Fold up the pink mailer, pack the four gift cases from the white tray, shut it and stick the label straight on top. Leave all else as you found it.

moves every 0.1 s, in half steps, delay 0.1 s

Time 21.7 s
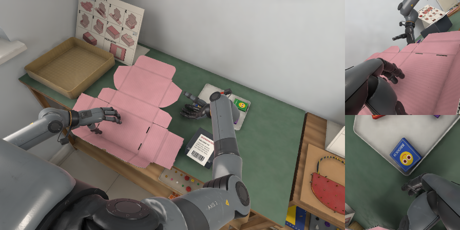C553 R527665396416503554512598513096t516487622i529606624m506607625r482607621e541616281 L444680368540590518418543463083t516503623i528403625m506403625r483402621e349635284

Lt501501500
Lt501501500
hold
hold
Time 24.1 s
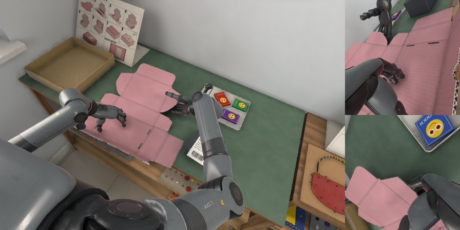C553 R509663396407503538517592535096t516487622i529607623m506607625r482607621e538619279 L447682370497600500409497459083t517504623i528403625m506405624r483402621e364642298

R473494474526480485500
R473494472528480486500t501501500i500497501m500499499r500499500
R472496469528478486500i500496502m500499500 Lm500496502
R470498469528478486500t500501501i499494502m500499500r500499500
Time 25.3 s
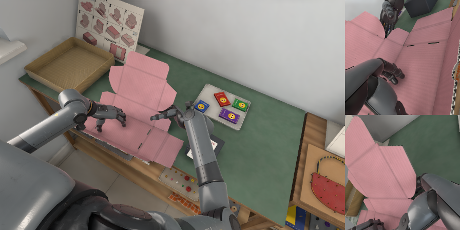C553 R494666376404526504515544589096t517491623i529603624m506603624r482602621e536627263 L447682370497600500409498458083t517504623i528403625m506405625r483402621e364642297

R483516484525482479500t500502500i500496500m500498500r500499500
R487516487523484478500t500501500i500498501m500497500 Lm500492501
R488516491524484477500i500497500
R487516493526482477500t500501500i500497501m500498500r500499500
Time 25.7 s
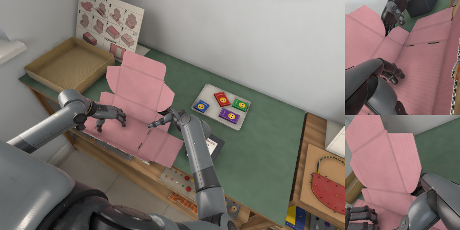C553 R492669373408539500511526596091t517494624i529602624m506601624r483599621e536628261 L446682370497600500409498458083t517504623i528403625m506404625r483402621e364642297

R487516495525480479500t500505501i500495501r500495500 Lm500491500
R484516497523480478500t500509501i500494501m500498500
R484516499523478478500t500514502i499491502m500497501
R488516499525478481500t500513502 Lm500491501
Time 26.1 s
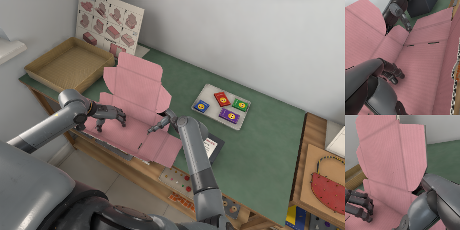C553 R490673371416554498501506600084t517498624i528599625m506599624r483596621e534629261 L446682370497600500409498458083t517504623i528403625m506404624r483402621e364642297

R489516504525478481500t500511501i500493502m500497501 Lm500491501
R489516506523476480500t500506500m500498500
R488514510523474480500t501514499i499489501m500495500r500498500 Lm500490501
R488512516522474482500t501514498i499489500m500495499
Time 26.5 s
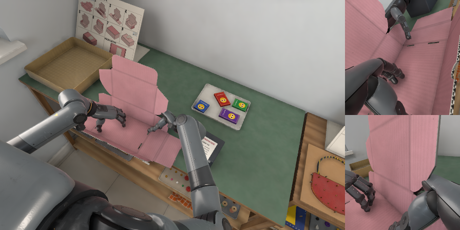C553 R489676372425566496484487598065t517512626i528594627m506595625r483595621e533629264 L446682370497600500409498458084t517504623i528403625m506404624r483402621e364642297

R482510517520474484500t501514498i499489500m500495499
R477508513519472486500t499485499i500498498m500494500r501492500
R469508510519474486500t499477499i501506497m500501500r500498500
R466508505517478487500t499474499i501509498m500504500r500501500 Lm500489500
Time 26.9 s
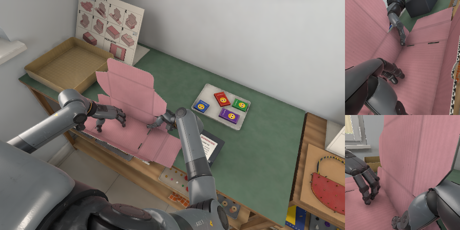C553 R486677375434575495464474590047t518524624i527585626m506589624r483591621e531629271 L446682370497600500409498458084t517504623i528403625m506404625r483402621e364642297

R471514502508484492500t499482498i501508499
R482520500501492496500t499487498i501505499 Lm500488500
R484522499t497487498r500501500 L498518498
R486520499t496487498i500501500 Lm500489500
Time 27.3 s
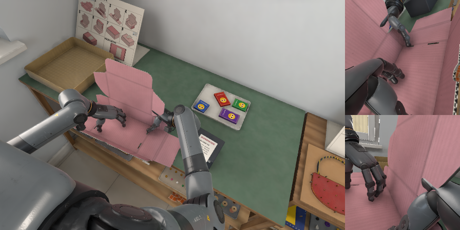C553 R483679376437578496455467583073t520504624i528595624m506593624r483592621e528630274 L446682370497600501409497458084t517504623i528403625m506403624r483402621e364642297

Rt495486498
Rt494486497i500499501
Rt493486497 L498512500
Rt493485497i500498501 L496484501495500503500
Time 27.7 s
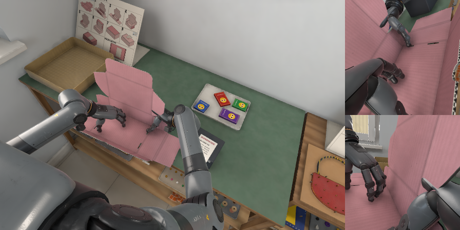C553 R483679376437577496455467583074t520503624i528595624m506593624r483592621e528630274 L446682369497600501409497458084t517504623i528403625m506402624r483402621e364642297

R486520497499496494500t492485497i500498501 L490454506498496500500t500501500i500499500m500490500
R495518497502498492500t491486497i500498501 L468438517509486488500m500503500
R497518493504500493500t489486497 L439442526515474477500i500499500m500508500r500499500
Rt488487497i500499500 L412454538517468469500m500508500e462482420
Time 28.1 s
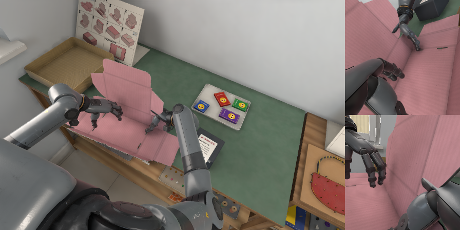C553 R482679376437578495454467583075t522501624i528593625m506593624r483592621e528630274 L441672372503600504413505451089t517504623i528402625m506395625r483402621e361641295

R495518493504498493500t487488496 L393466550514466464500t500501500i500499500e464476422
Rt487488496 L390480564507464461500r500499500e467476444
R497518495504500493500t486488496 L396492573501464457500t500501500i500499500m500499500r500499500e475482472
R497518495504500493500t486489496 L424504575495468458500m500499500r500499500e492496500
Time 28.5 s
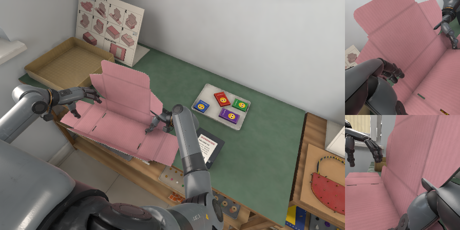C553 R482679376438578497454467582073t521503623i528592625m506593624r483592621e528630273 L418665385532593516437534430088t516506623i528401625m506401625r483401621e353636279

Rt485490496 L454512572489472459500t500501500i500499500r500499500e508508520
R498516498506498493500t485490496 L488518565482476461500r500499500
R498516498t485489496 L512524556475482466500t500502500i500499500m500499500r500498500
R498516498506500493500t484488496 L535532538470492471500
